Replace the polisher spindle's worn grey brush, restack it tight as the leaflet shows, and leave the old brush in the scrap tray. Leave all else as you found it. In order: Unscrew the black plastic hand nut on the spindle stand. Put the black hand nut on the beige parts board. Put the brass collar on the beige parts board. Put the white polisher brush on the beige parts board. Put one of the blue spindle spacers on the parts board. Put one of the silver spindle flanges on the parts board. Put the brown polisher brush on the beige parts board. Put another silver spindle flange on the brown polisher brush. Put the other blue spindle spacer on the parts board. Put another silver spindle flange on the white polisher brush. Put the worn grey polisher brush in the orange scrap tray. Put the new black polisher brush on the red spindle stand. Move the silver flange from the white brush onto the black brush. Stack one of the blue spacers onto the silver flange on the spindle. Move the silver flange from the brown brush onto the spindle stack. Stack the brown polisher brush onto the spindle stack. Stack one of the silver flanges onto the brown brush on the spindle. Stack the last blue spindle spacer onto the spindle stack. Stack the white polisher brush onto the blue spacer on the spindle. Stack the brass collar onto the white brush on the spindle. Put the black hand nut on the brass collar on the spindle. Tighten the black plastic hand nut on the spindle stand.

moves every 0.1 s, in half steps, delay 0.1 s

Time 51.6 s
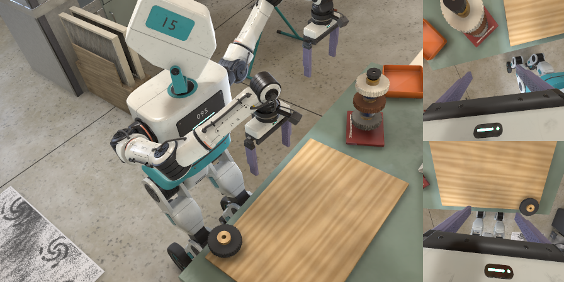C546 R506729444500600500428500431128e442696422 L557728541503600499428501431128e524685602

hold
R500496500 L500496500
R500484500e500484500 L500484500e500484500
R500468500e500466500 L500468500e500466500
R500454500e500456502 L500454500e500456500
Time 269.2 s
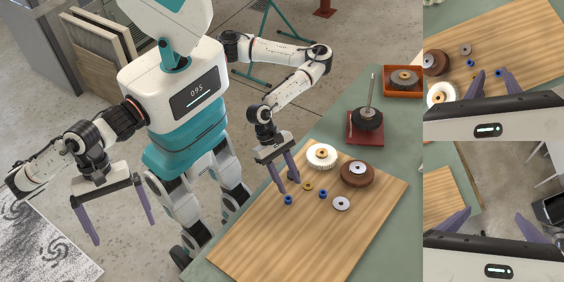C546 R412709379511594468405500467128e346691413 L519774445531585458417502444050e553711526

L497538496
L500532500
L500524500
L498520500
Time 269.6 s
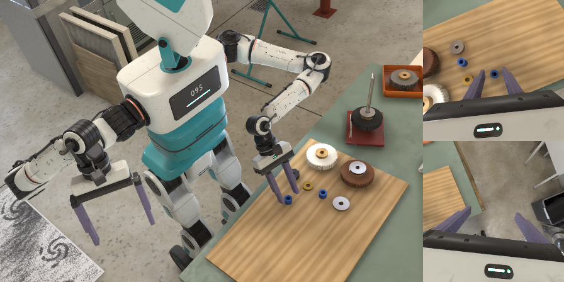C546 R412708380511594468406500467128e346691413 L518783443530585457417501444050e552717525

L498516500
L498512500
L500508500
hold
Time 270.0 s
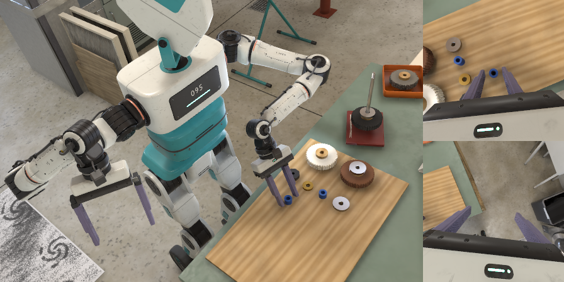C546 R412709380511594468406500467128e346691413 L518787443530585457417501444050e551719525

hold
L500500502
hold
L500500500500500500494
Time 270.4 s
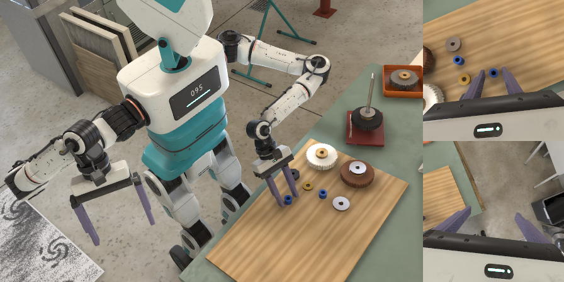C546 R412709380511594468406500467128e346691413 L518787444530585457417501444050e551719525

hold
hold
hold
L500500500500500500494
L500500500500500500494
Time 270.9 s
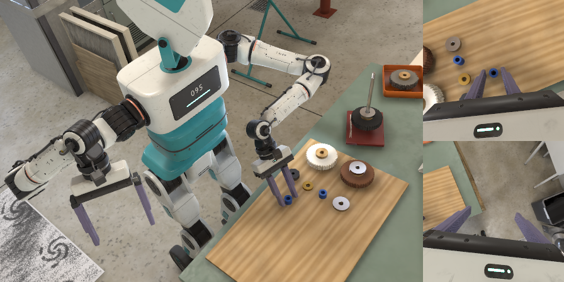C546 R412709380511594468406500467128e346691413 L518787444530585457417501444040e551719525

L500500500500500500494
L500500500500500500494
L500500500500500500494
L500500500500500500494
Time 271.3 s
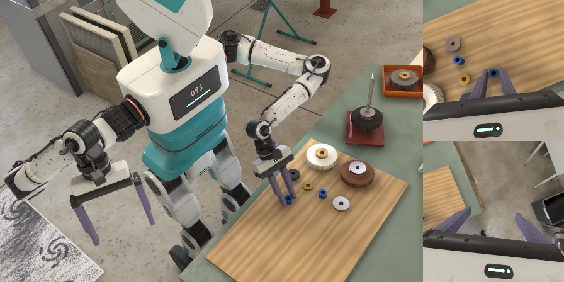C546 R412709380511594468406500467128e346691413 L518787444530585457417501444028e551719525

L500500500500500500494
L500500500500500500494
hold
L500500500500500500494
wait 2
L500496500
L500492500
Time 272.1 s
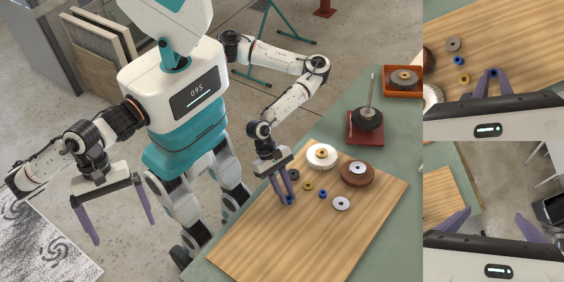C546 R412709380511594468406500467128e346691413 L518787444530585457417501444025e551719525

L500480500e502482500
L500468500
L498456502
L501450504
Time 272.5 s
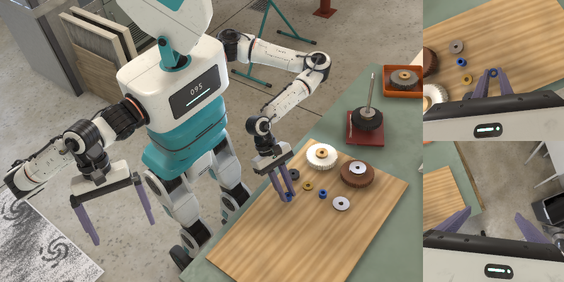C546 R412708380511594468406500467128e346691413 L518782444530585457417501444025e552716525

L512444510500496500500
L527442521500492500500
L542444536500490500500
L554448546500488500500e519466555
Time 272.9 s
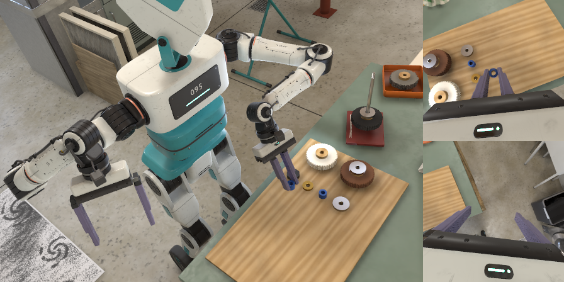C546 R412709380511594468406500467128e346691413 L522769447531585458419501441025e554710528

L557448550500486500500e518466560
L555448550502486500500e514470560
L553448552502486500500
L554448554502486500500
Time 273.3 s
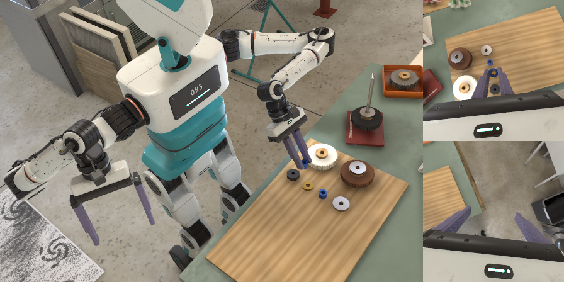C546 R412708380511594468406500467128e346691413 L534757458535585461425501434025e558703541

L556448554500486500500
L558448556500484500500
L558448556502484500500
L556448554502486500500
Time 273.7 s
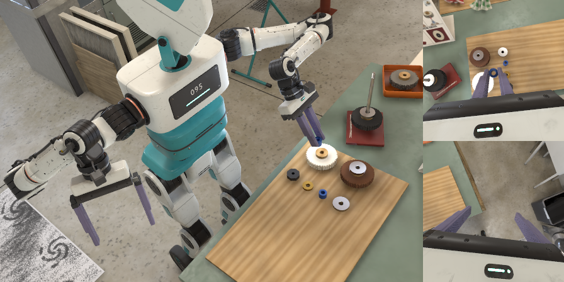C546 R412709380511594468406500467128e346691413 L545747469539585464432500427025e559699556

L556448554500486500500
L556450556500486500500
L558452556502486500500
L560452553502486500500e489488545
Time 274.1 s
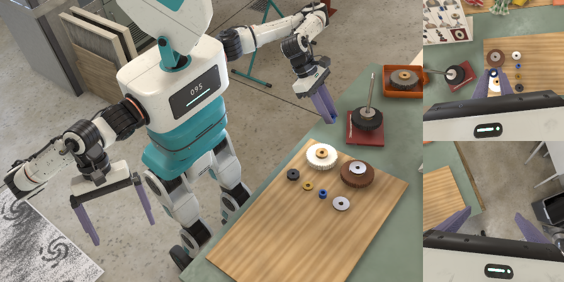C546 R412709380511594468406500467128e346691413 L559734483542585470441500419025e557697569

L561448549500484498500e488486539
L559448549500484498500e488488531
L555450550500486500500
L551456549500488500500
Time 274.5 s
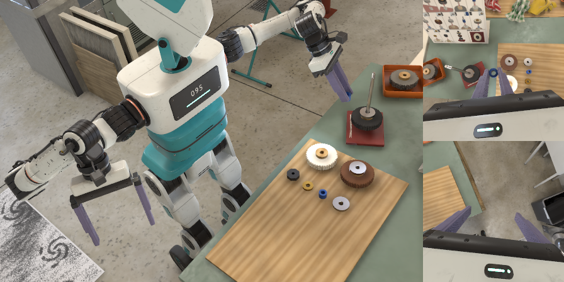C546 R412709380511594468406500467128e346691413 L572723494545585475450501413025e555694578

L550470547502490500500
L552482547502494498500
L552490547
L550496547
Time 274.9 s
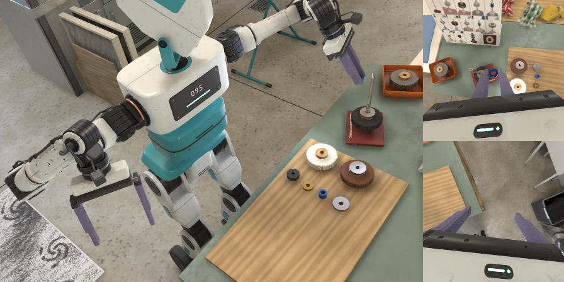C546 R412709380511594468406500467128e346691413 L583717504547585478455501411025e553694584

L548500547
L546500546500498500500
L541504541
L533506532
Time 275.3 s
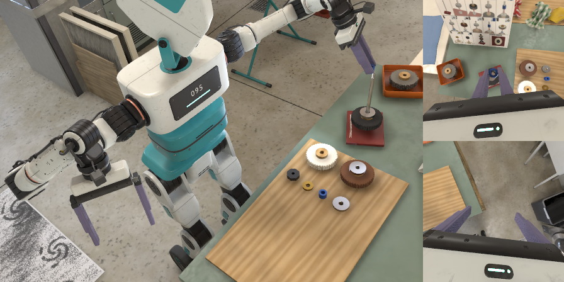C546 R412709380511594468406500467128e346691413 L594717515547585478456501410025e550697591

L522508518
L512510508
L505512503
L502512500
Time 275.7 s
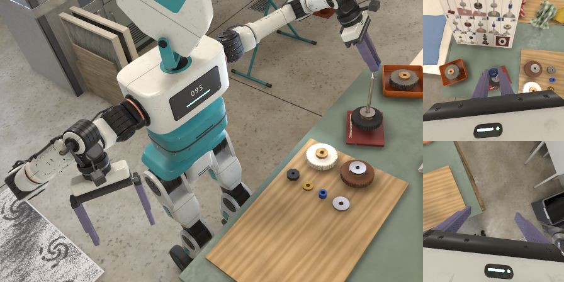C546 R412709380511594468406500467128e346691413 L598719518547585478456501410025e548699594

L500510500
L500506500
hold
hold
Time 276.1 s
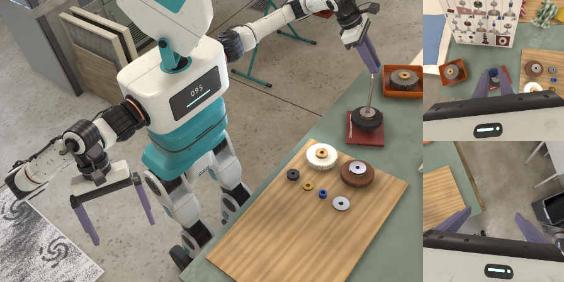C546 R412709380511594468406500467128e346691413 L598721518547585478456501410025e548699595

hold
L498502500
L498506500
L498508500
L500508498
L500508498
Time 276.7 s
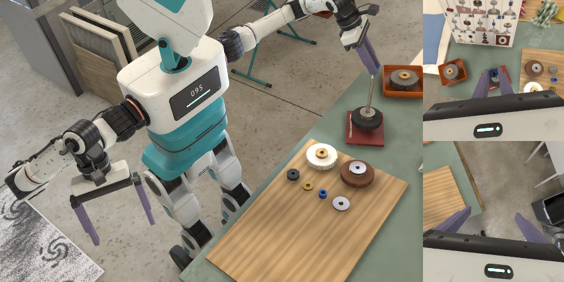C546 R412709380511594468406500467128e346691413 L598722518547585478456501410025e548700596

L500510500
L500510500
L500510500
L502510500
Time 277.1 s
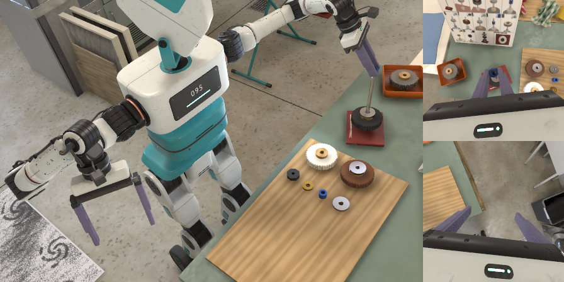C546 R412709380511594468406500467128e346691413 L598724518547585478456501410025e547700596

L500512500
L500514500
L500514500
L500514500
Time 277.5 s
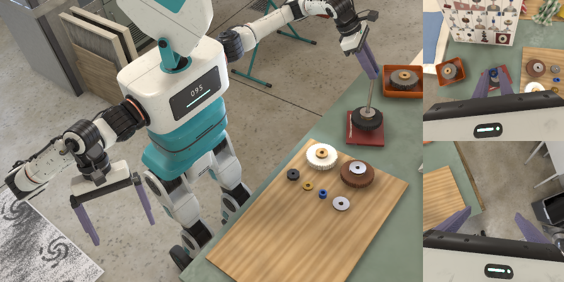C546 R412709380511594468406500467128e346691413 L598727518547585478456501410025e547701597

L500516500
L500518500
L502520500
L500524498
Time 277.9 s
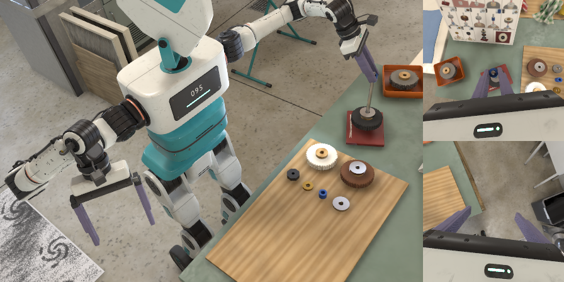C546 R412709380511594468406500467128e346691413 L598731518547585478456501410025e546701598

L500528498
L500530500
L500532500
L498532500
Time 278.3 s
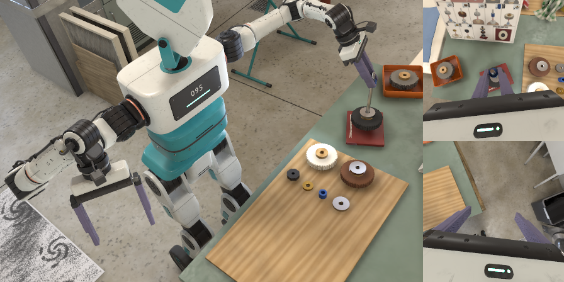C546 R412709380511594468406500467128e346691413 L598737518547585478456501410025e545702600

L498528500
L498528500
L498530502
L498534502
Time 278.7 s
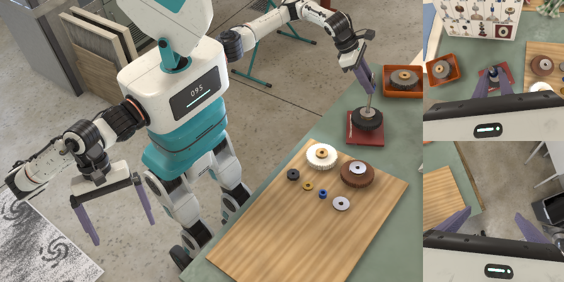C546 R412709380511594468406500467128e346691413 L598743518547585478456501410025e544703602

L498532502
L498530502
L500530502
L500532500
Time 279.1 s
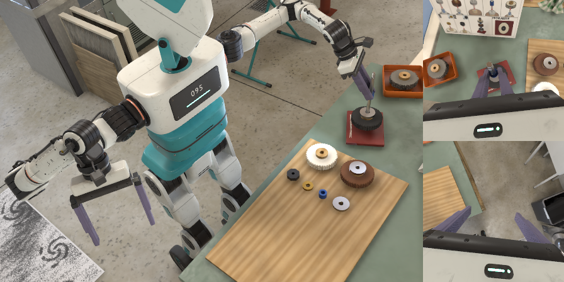C546 R412709380511594468406500467128e346691413 L598750518547585477456501410025e542704603

L500532500
L500530500
L500530500
L500530498
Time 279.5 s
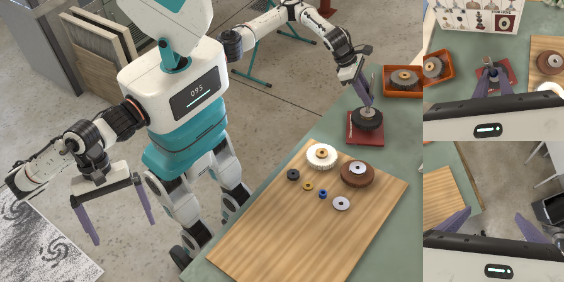C546 R412709380511594468406500467128e346691413 L598757518547585478456501410025e542705604

L500528500
L500526502
L500522502
L498516502
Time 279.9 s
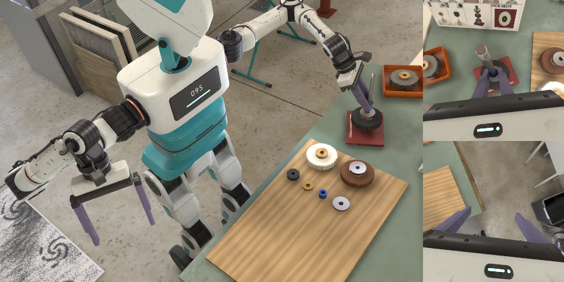C546 R412709380511594468406500467128e346691413 L598763518547585478456501410025e542705604

L498512502
L498512502
L498510500
L498508500
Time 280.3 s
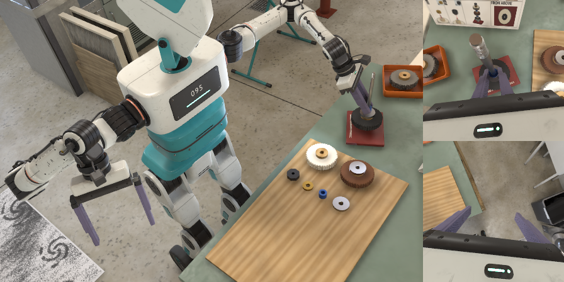C546 R412709380511594468406500467128e346691413 L598766518547585478456501410025e542705604

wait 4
L500502502500500500515
L500502502500500500509
hold
L500502500
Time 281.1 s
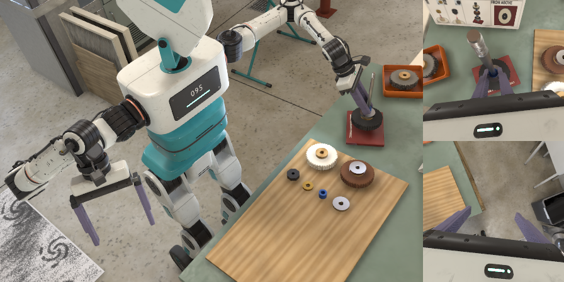C546 R412709380511594468406500467128e346691413 L598767518548585478456501410025e542705604

hold
hold
L502498500500500500517
hold
L500496498
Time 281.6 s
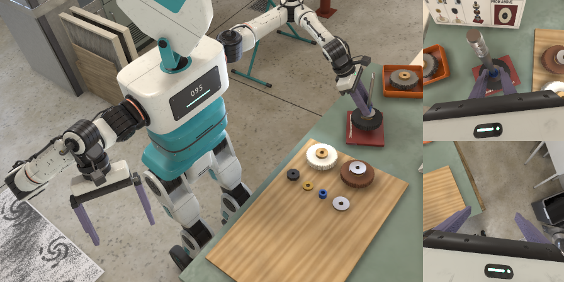C546 R412709380511594468406500467128e346691413 L598767518547585478456501410034e542705604

hold
hold
hold
L500496500
L500490502
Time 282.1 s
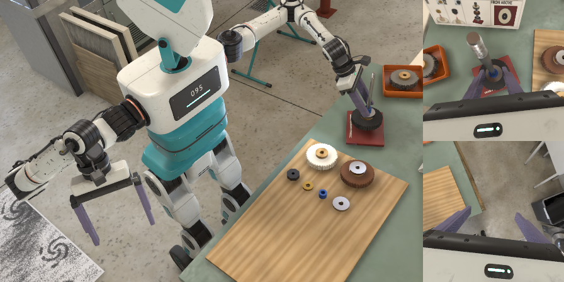C546 R412709380511594468406500467128e346691413 L598766518547585478456501410051e542705604

L497482505
L491478508
L478480513
L466484515
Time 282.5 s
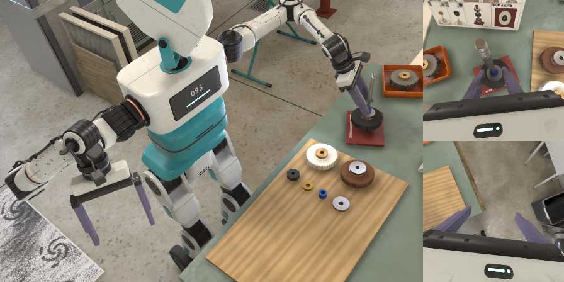C546 R412709380511594468406500467128e346691413 L597763519547585478456501410051e541705605

L458484517
L453486518
L452484506
L455482491
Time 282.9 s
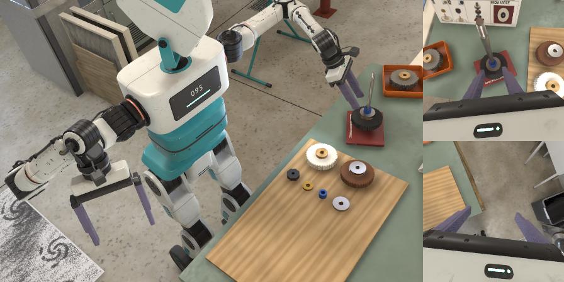C546 R412709380511594468406500467128e346691413 L588759523548585478456501410051e536704610

L459482468
L461484451500500502504
L469490437e548496443
Re496496503 L475498427500502500505e552494432
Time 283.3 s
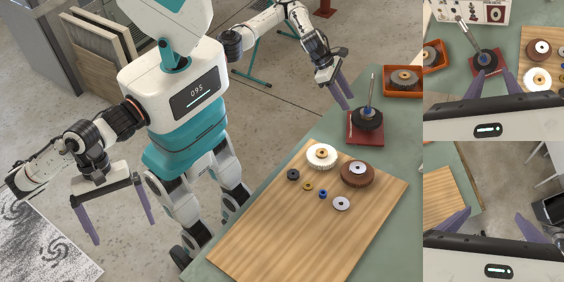C546 R412709380511594468405500467128e346691413 L579755517547585478456501410051e540704606

L484508422e552496422
L494514420500500500505e547502417
Re502500500 L501522414e542502414
L505524413500500500505
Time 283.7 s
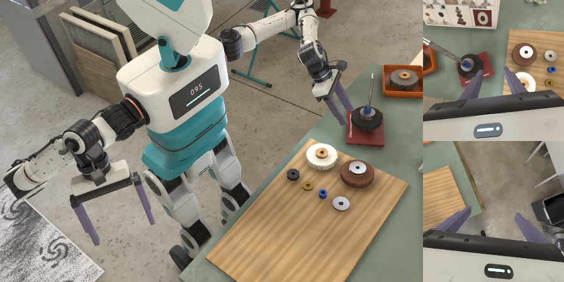C546 R412708380511594468406500467128e346690413 L575756500547585478456501410061e551704590

L506522411
L506524411498500500505
L506524409
L505526411500502498503
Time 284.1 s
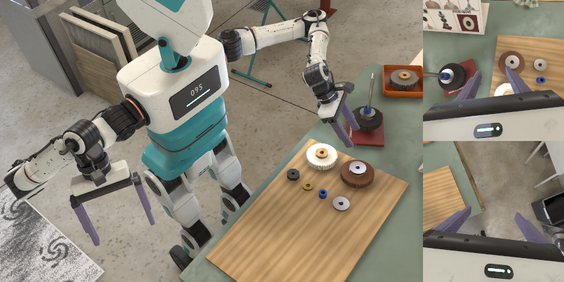C546 R412709380511594468406500467128e346691413 L576762480547586478456501410071e558705569

L503530424500502498500
L503534442e500510447
Re502502498 L502536467498500500500e498508472
L502536487
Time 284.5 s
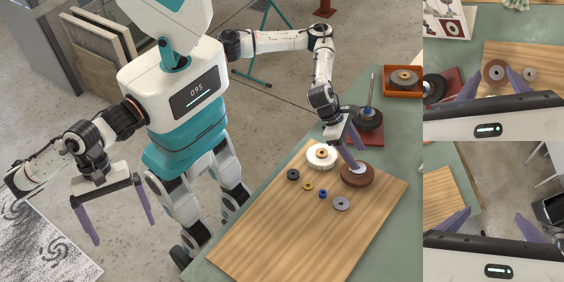C546 R412708380511594468406500467128e346690413 L577768464547585478456502410074e559708553

L502532498
L502524500
L500520500
L498516500
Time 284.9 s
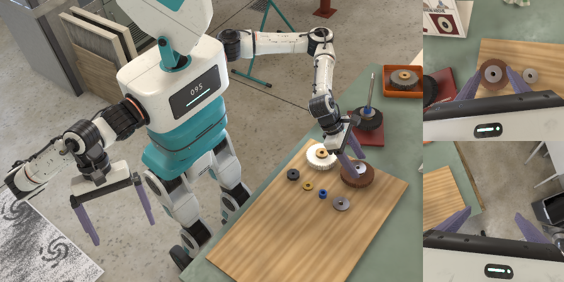C546 R412709380511594468406500467128e346691413 L577775462547585478456501410074e559710551

L498512500
L500506502
L500502502
hold
